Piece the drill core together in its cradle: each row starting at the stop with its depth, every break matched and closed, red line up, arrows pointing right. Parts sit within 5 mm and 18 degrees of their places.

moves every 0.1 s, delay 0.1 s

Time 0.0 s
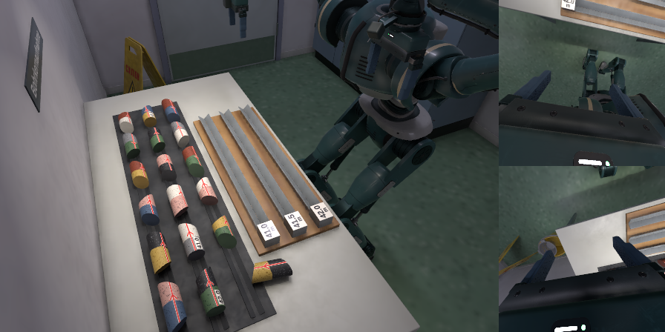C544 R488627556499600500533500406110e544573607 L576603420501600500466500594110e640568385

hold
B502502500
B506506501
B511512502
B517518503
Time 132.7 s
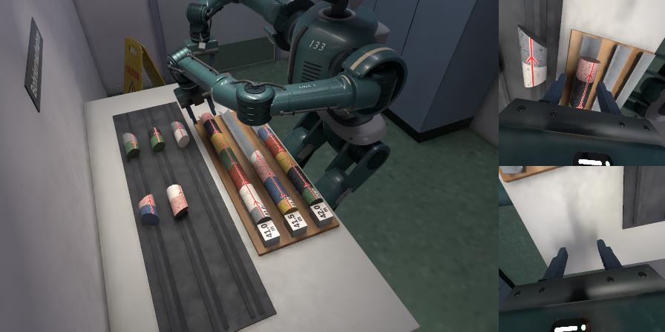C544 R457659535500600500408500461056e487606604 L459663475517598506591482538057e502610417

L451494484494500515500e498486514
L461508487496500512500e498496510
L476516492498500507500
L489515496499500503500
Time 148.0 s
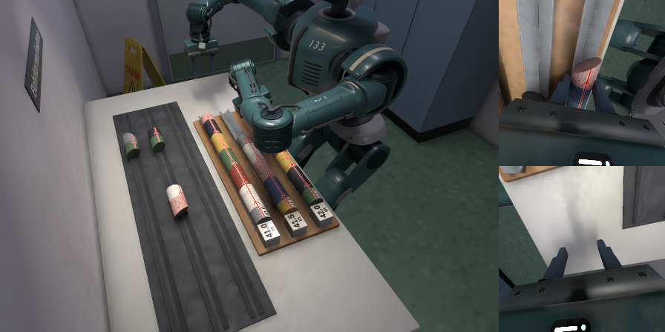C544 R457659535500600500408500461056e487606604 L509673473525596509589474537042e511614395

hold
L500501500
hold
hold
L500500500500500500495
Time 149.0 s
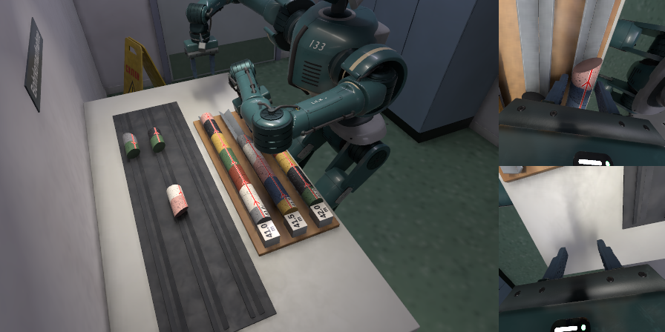C544 R457659535500600500408500461056e487606604 L509674473525596509589474537052e511615395

L494479497
L486474487499500502500
L479474473498501504500
L473482461497500508500
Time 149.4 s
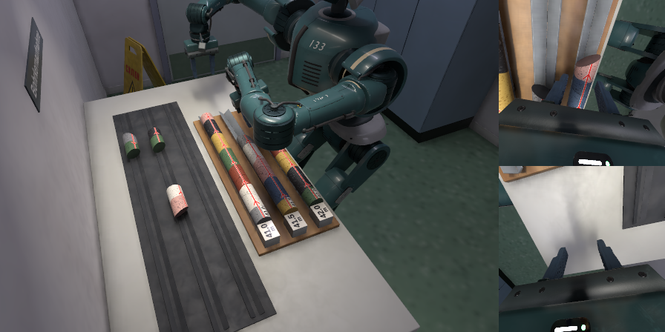C544 R457659535500600500408500461056e487606604 L505666471523597509589475537052e512611394

L469491454495500512500
L468497452493500515500e522488476
L468499451493500516500e523489478
L468500451493500516500
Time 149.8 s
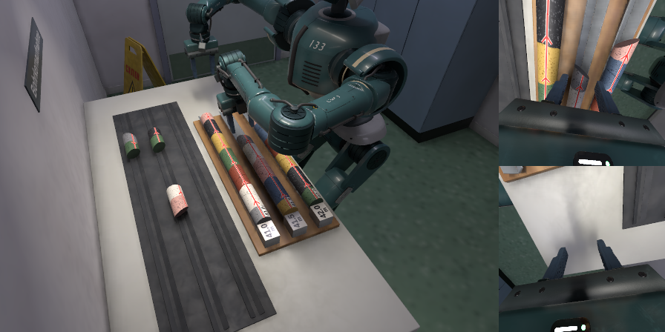C544 R457659535500600500408500461056e487606604 L491661450505600501592495538052e523604381

L468500450493500516500
L468499450493500516500
L468499451493500516500
L468499451493500516500
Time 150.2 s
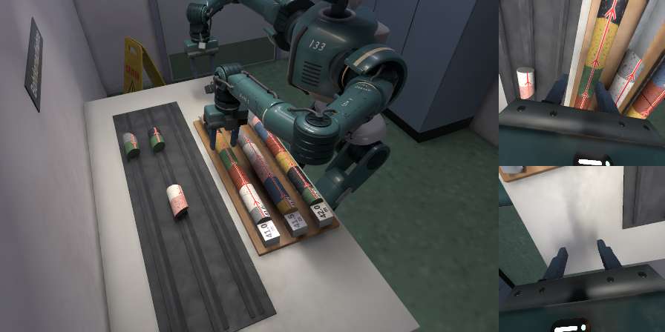C544 R457659535500600500408500461056e487606604 L477661429481598492591521537052e533605372

L468500451493500516500e522502486
L468504453494500514500e518505489
L469508456495500512500e512508493
L475513467497500508500e508509495
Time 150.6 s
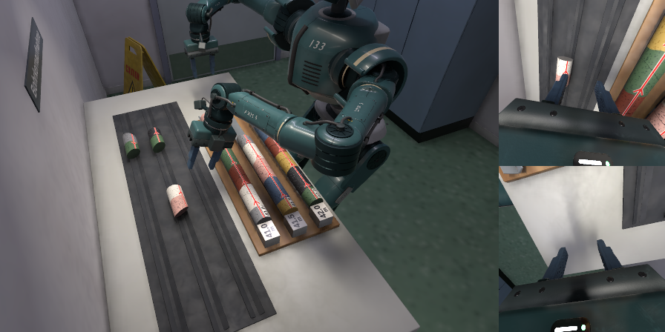C544 R457659535500600500408500461056e487606604 L464662411462591484585541534052e540606368

L483515479
L491512491
L496505498
hold
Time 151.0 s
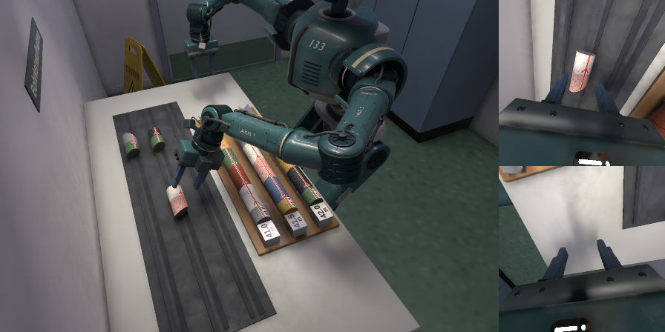C544 R457659535500600500408500461056e487606604 L456667401456588482582547533052e541609367

hold
hold
hold
L496508499499499500500
L492517497
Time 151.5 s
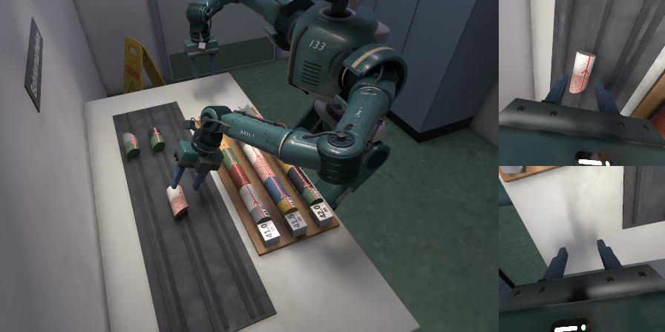C544 R457659535500600500408500461056e487606604 L456668401456588482581547533052e541609367

L489523495
L488524494499500500500
L490519496
L494512497
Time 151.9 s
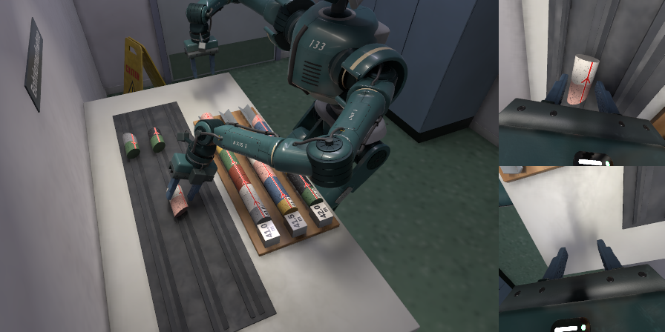C544 R457659535500600500408500461056e487606604 L451678399457588481581548533052e537615370

L498505498
L500502500
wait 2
L500500500500500500460
L500500500500500500460
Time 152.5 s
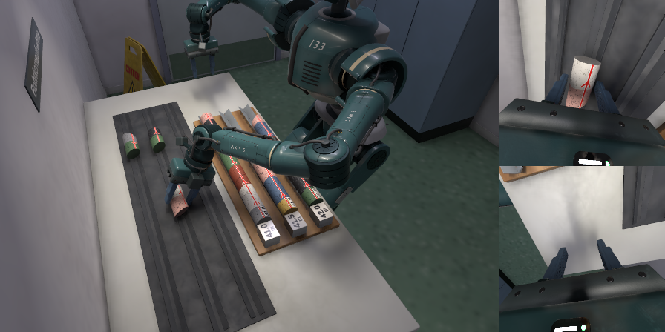C544 R457659535500600500408500461056e487606604 L450679398456588480581548533051e537615370

L500500500500500500460
L500500500500500500460
L500500500500500500490
L500500500500500500490
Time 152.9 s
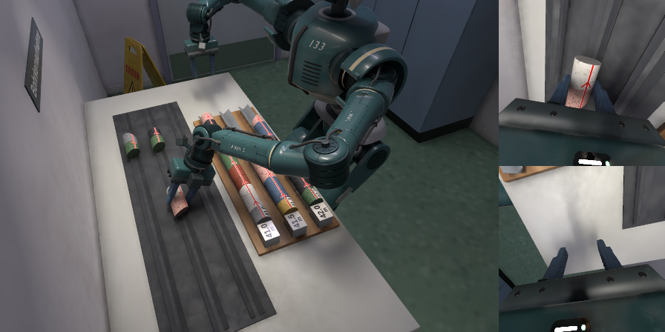C544 R457659535500600500408500461056e487606604 L450679398456588480581548533042e537615370

L500498500500500500490
L500487500
L501474502
L503461508501500500500e502480499
L508456516501500498500
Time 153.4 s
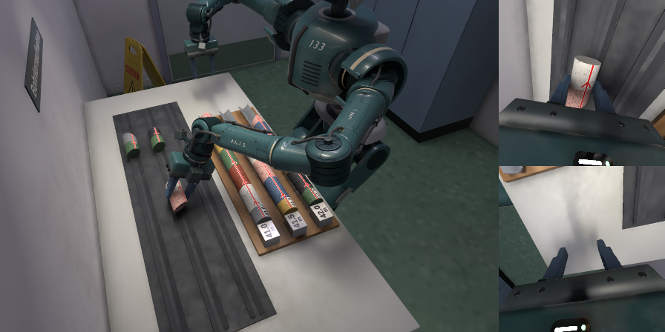C544 R457659535500600500408500461056e487606604 L451670400457588481582547533042e537611369

L515464530502500495500
L522479543504500491500
L525491550505500489500
L527497552506500488500e480494515
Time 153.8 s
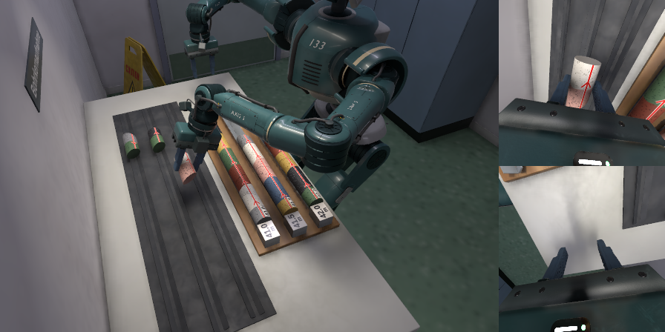C544 R457659535500600500408500461056e487606604 L458660413465592484585538535042e535606371

L527500552506500487500e479494517
L527500552506500487500e478496519
L527500552506500487500e477499521
L528500552506500487500e477501522
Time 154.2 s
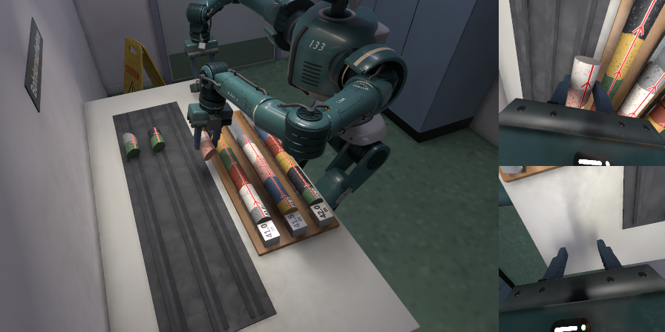C544 R457659535500600500408500461056e487607604 L471660437486599493591516538042e523603380

L528500552506500487500e477502524
L527501552506500487500e478502525
L527500552506500487500
L527499552506500487500
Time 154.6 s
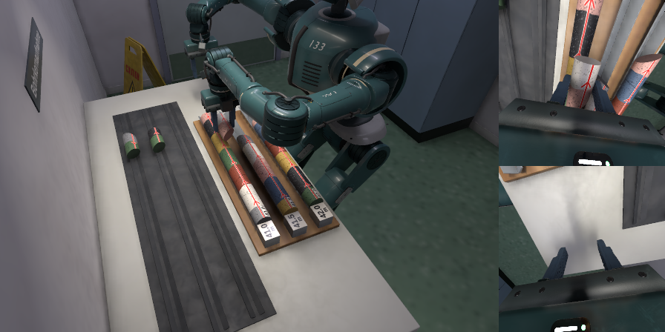C544 R457659535500600500408500461056e487606604 L482660457503600500592498538042e516604388

L527499551506500487500
L527500551506500488500
L526501550506500490500
L524504547504500493500
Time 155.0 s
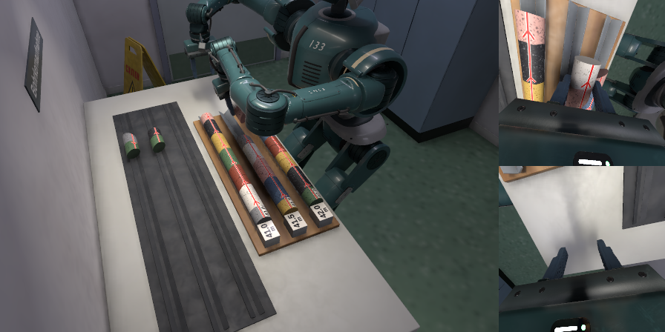C544 R457659535500600500408500461056e487606604 L494660479521598508590478537042e508608402

L518507536502500496500e490506524
L512510523e494505516
L505506511501500500500e497503509
L502502503e499501503
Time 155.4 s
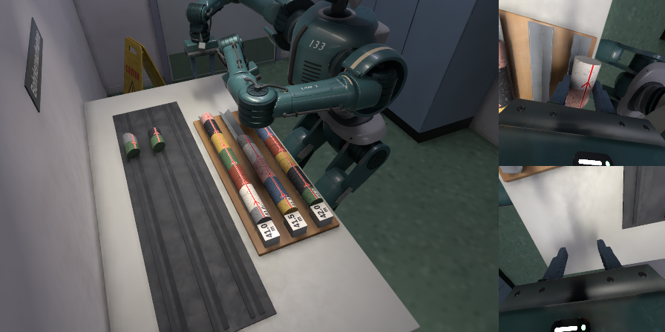C544 R457659535500600500408500461056e487606604 L501663492526596510589472537042e503611413

Le500500500
hold
Re500506500 L499500500
L499506499
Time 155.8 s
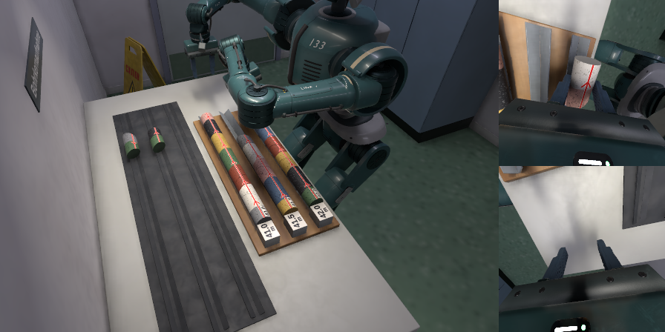C544 R457659535500600500408500461056e487606604 L501664493526596511589472537042e503611413

L500513498499500499500
L501516498
L501516499498501500500
L500513498
